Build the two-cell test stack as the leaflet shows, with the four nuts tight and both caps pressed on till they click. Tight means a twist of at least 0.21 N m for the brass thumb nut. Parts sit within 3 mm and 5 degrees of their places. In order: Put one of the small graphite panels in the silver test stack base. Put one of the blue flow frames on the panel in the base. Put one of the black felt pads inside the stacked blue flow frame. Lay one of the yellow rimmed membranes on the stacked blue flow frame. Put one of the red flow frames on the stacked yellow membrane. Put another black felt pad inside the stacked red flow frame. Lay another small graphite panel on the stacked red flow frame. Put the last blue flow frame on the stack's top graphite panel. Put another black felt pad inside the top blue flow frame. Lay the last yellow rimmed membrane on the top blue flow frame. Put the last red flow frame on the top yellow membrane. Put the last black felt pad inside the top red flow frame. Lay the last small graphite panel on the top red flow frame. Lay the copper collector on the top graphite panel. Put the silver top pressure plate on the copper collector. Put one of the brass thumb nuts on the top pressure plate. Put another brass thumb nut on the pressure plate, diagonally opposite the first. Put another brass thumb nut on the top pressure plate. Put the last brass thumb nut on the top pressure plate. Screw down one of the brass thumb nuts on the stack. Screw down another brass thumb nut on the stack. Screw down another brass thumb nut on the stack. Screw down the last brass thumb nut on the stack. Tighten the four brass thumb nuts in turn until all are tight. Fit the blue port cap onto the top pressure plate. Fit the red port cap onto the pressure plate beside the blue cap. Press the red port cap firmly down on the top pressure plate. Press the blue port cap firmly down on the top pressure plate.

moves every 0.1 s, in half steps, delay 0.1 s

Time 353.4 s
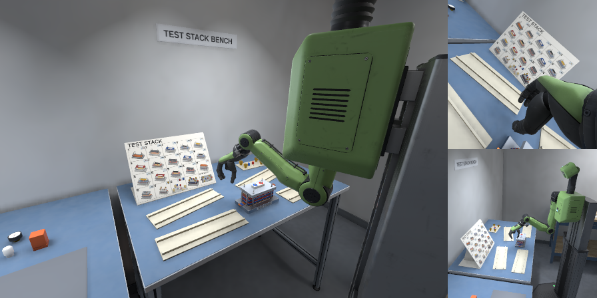C519 R507603450502600500426502568040t515519625i524574625m506574625r490540566e579585398

R506502570505514495500t500502500i500498500
R509502592504520493500
R515500605504524493500
R518498609504526493500
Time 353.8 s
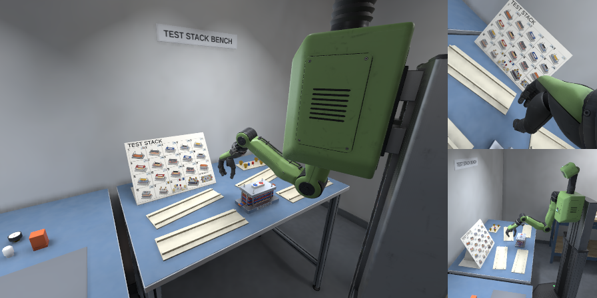C519 R509604467508600503435503576036t515522624i524572625m506572625r490540566e578582413

R521496606505526495500
R523494606505526495500
R527494607503528495500
R529492606503528497500
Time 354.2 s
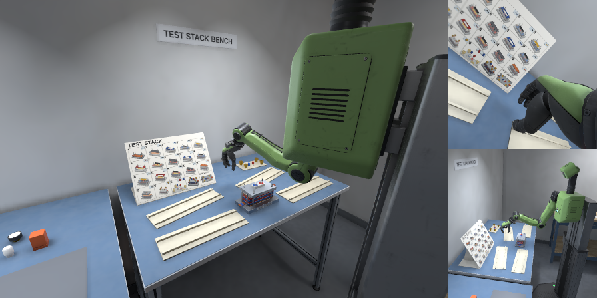C519 R513603490513599503452503588036t515521624i524572625m506572625r490540566e576576429

R531488604504528499500
R535486605504528499500
R538484602504528499500
R542484599502528501500
